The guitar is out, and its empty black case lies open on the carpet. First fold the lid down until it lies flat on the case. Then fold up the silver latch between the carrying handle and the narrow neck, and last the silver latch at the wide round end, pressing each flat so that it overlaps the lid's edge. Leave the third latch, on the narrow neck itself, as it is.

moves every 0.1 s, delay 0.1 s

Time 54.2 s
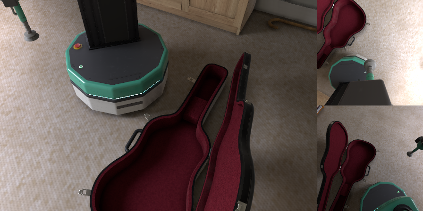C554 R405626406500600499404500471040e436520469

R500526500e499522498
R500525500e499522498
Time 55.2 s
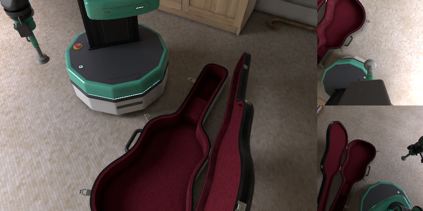C554 R405650406500600499404500471040e435543469

R500519500e500520501
R500518500e500520501
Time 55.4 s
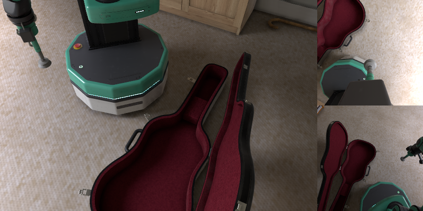C554 R405654406500600499404500471040e435547469

R500519500e500520500
R499520500e500520500
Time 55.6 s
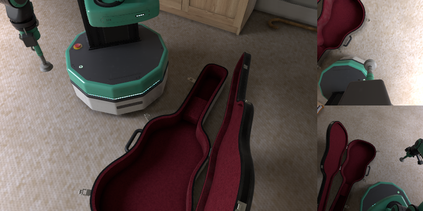C554 R405659406500600499404500471040e436552469

R499518500e500520501
R500514500e501519502
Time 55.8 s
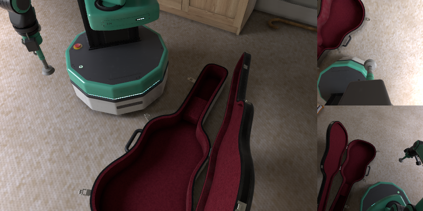C554 R405663406500600499404500471040e435556469

R500509500e501513502
hold
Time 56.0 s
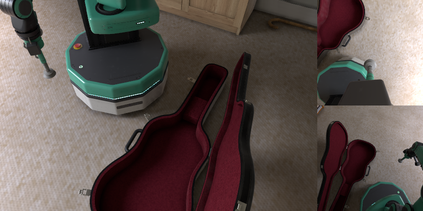C554 R405666406500600499404500471040e436560469

hold
hold
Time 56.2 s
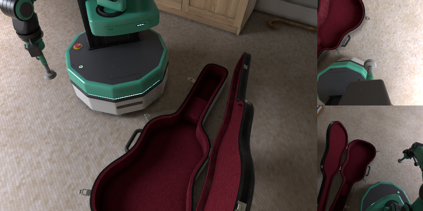C554 R405667406500600499404500471040e436562470

hold
hold
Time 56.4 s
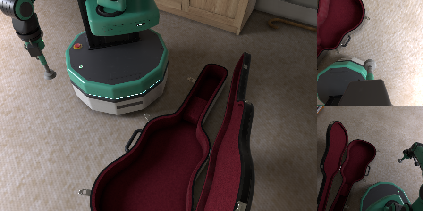C554 R405667406500600499404500471040e436562469

R522503496495498502500
R543506491491496504500
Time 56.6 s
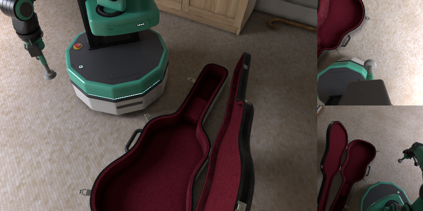C554 R406668406499600498404499471040e436562469

R551507490489495503500
R550508490488495502500
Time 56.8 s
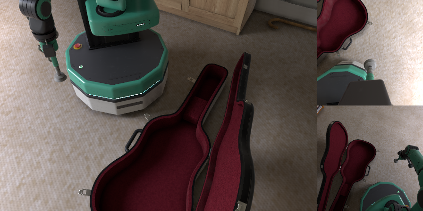C554 R417669404496599491406493467040e440560473

R550508490487495501500
R550508490488495499500
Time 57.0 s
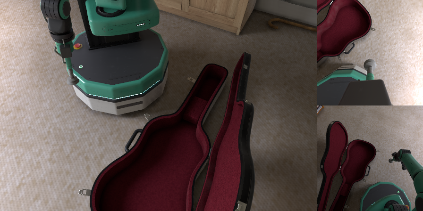C554 R429671401495598481407488465040e445559477

R550508490488495498500
R550507489488495497500
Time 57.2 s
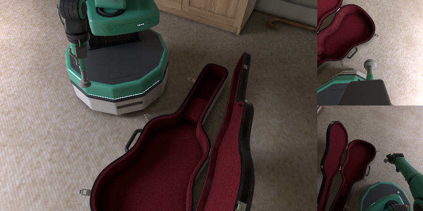C554 R440673399496596472408485463040e448558480

R550507490488494496500
R550508490488494495500
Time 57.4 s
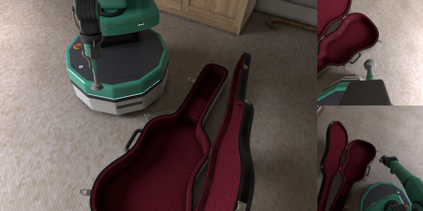C554 R451674397499593463410484460040e450558481

R550508489488494494500
R550508489488494493500
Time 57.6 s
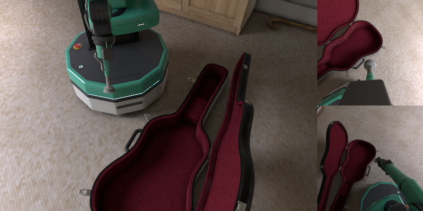C554 R462676395504589455411483458040e452559481

R550508490489494493500
R551507490489494492500e514507484
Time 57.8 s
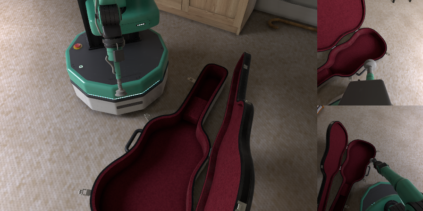C554 R473678392511585448412484455040e454560479

R554507490489494491500e516509481
R555508490490493490500e517512480
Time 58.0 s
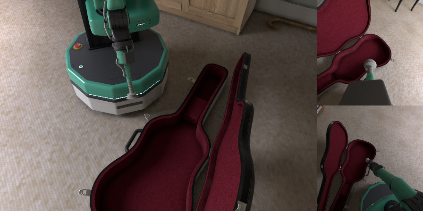C554 R484679390518580442413485453040e457561476

R553509490491492489500e518515478
R551507490491492488500e518516476
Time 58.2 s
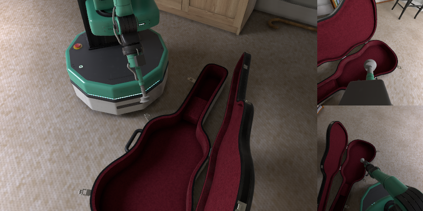C554 R496681388526574438415487449040e460564472

R550507489492492487500
R550508489493491487500
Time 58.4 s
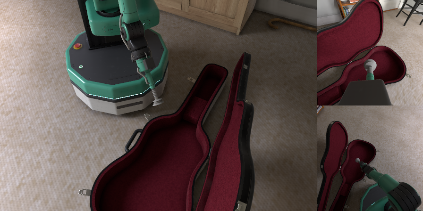C554 R507683386536567435417491445040e465567467

R550508489493491487500
R549508489494492487500
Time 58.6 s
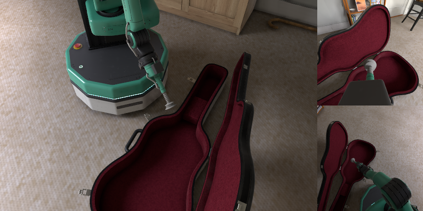C554 R518685384546560435420496440040e469572462

R549508489494492487500
R550507489494491487500
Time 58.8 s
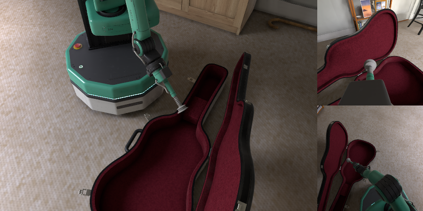C554 R530686381555552435424501435040e473577457

R549508489495491487500
R548508489496492487500
